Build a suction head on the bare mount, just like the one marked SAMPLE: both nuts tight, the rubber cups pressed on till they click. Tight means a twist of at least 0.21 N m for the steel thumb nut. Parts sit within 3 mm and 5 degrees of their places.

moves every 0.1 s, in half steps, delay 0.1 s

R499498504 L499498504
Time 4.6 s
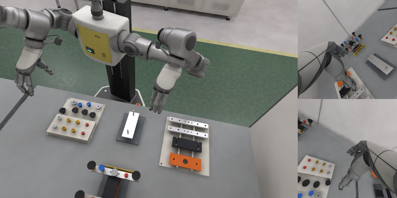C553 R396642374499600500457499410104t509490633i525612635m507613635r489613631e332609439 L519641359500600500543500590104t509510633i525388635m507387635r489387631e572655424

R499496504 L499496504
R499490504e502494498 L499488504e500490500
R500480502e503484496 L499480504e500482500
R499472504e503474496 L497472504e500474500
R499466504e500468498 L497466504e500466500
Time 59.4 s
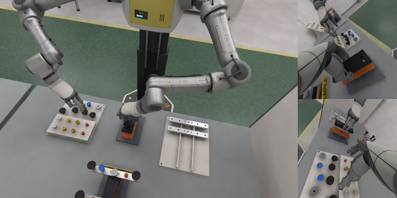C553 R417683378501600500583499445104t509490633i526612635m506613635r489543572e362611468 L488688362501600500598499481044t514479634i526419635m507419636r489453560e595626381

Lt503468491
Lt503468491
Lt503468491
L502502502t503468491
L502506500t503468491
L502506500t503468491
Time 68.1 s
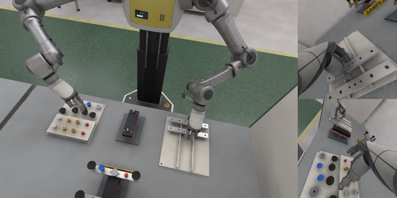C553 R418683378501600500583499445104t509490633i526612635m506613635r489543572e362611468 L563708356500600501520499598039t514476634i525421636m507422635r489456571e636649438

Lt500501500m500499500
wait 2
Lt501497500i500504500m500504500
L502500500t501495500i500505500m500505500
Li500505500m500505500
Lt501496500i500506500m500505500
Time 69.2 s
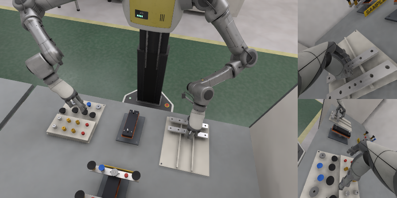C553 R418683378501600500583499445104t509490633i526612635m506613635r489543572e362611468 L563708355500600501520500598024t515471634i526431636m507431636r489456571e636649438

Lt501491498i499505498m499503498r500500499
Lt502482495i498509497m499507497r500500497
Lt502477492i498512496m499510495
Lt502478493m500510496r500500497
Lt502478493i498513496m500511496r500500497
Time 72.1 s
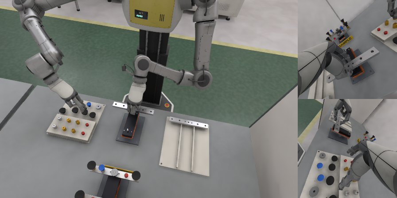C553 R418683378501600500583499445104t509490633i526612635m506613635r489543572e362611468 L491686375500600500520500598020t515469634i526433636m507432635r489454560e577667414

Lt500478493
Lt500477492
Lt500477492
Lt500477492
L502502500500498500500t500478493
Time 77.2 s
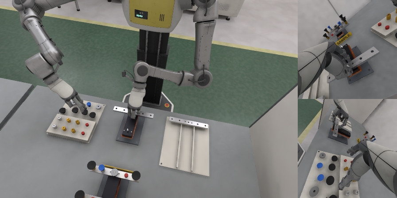C553 R417683378501600499583499445104t509490633i526612635m506613635r489543572e362611468 L491694374500600500518500598021t515469634i526433635m507432635r489454560e579668417

Lt498477492
Lt498477492
L502502502t499488497i499506498m500505498
Lt500500501i500500501m500501500
Lt500501500i500499500m500499500
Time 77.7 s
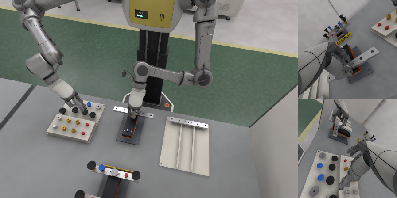C553 R417683378501600500583499445104t509490633i526612635m506613635r489543572e362611468 L491694374500600500517500598021t515470634i526433635m507432635r489454560e579668417

hold
Lt500500499i500498500m500499500
Li500498500m500498500
Lt499504499i500493500m500494500
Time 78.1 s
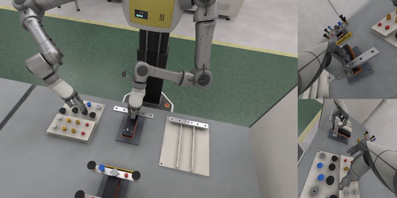C553 R417683378501600500583499445104t509490633i526612635m506613635r489543572e362611468 L491694374500600500518500598024t515472634i526432635m507431635r489454560e579668417

Lt499508500i500487500m500489500r500502505
Lt499506500i500486500m500488500r500501506
Lt500502500i500488500m500490500r500501506
Lt500499500r500501506
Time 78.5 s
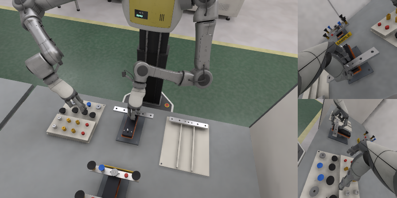C553 R417683378501600499583499445104t509490633i526612635m506613635r489543572e362611468 L491694375500600500518500598040t514478634i526422635m507422635r489455564e579668417

Li500496501
Li500498501m500499501r500501503
Li500500501m500501501
Lm500504501r500500501
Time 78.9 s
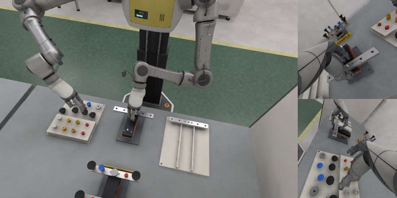C553 R417683378501600499583499445104t509490633i526612635m506613635r489543572e362611468 L491694375500600500518500598044t514477634i525417635m507417635r489457571e579668417

Li500501500m500505500
Li500502500m500505500
Lm500504500
Li500503500
hold
L508488503i500504500
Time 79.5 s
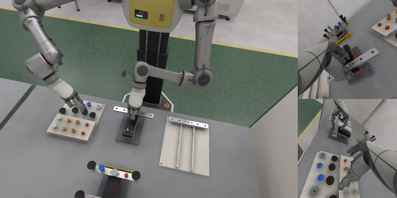C553 R417683378501600500583499445104t509490633i526612635m506613635r489543572e362611468 L491694374500600500518500598041t514477634i526418635m507422635r489456571e579668417

L516460503
L539452498500502500500m500499500
L571472498
L596494498i500499500e587490513
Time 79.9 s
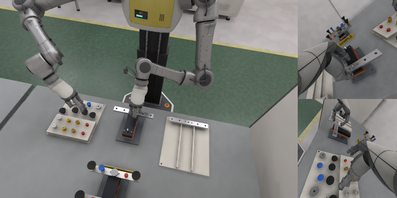C553 R417683378501600500583499445104t509490633i526612635m506613635r489543572e362611468 L494688374500600500518500598039t514477634i525422635m507423635r489456571e582667416

L604504497e598484520
L602506495e597480526
L600506495e597476528
L598506494e594470532
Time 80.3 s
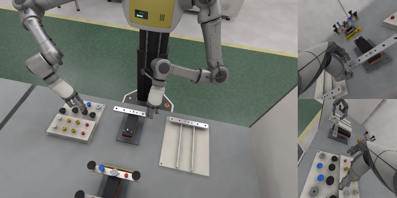C553 R418683378501600500583499445104t509490633i526612635m506613635r489543572e362611468 L519688373500600500519500598040t514477634i526421635m507422635r489456571e608663423

L598506494e591464536
L598506494e591460538
L600506495500502500500
L600506496
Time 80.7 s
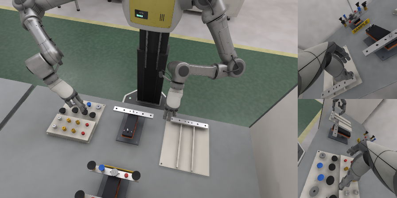C553 R417683378501600500583499445104t509490633i526612635m506613635r489543572e362611468 L537690372500600500519500598040t514477634i526421635m507422635r489456571e623657429

L598504496
L592512495
L584528496e556452542
L561540500e535470534
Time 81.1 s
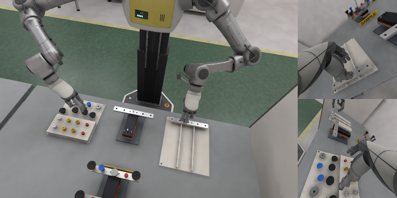C553 R418683378501600499583499445104t509490633i526612635m506613635r489543572e362611468 L558692370500600501520499598040t514477634i526421635m507422635r489456571e641645440

L532548501
L510538502
L500518502
hold
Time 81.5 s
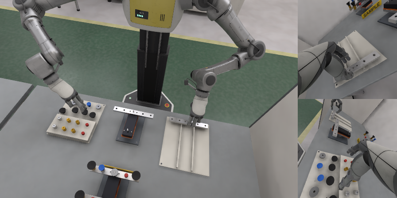C553 R418683378501600500583499445104t509490633i526612635m506613635r489543572e362611468 L567701370500600501520499598040t514477634i526421635m507422635r489456571e645642446

hold
hold
L502516502
L502532500
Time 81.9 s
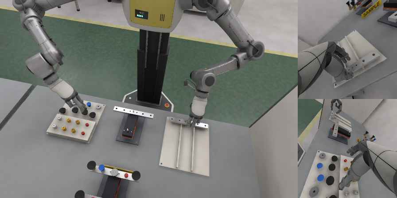C553 R418683378501600500583499445104t509490633i526612635m506613635r489543572e362611468 L567702370500600500519500598040t514477634i526421635m507422635r489456571e644643446

L500530500
L498518502
L500508502
L502504502
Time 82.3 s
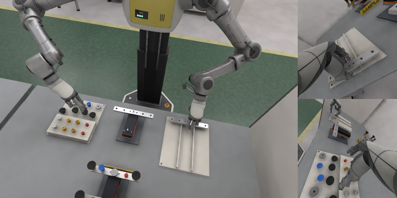C553 R418683378501600500583499445104t509490633i526612635m506613635r489543572e362611468 L566707370500600500519499598040t514477634i526421635m507422635r489456571e643646447

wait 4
L500500502
hold
hold
L500498502
hold
hold
Lt500499500i500502500m500502500
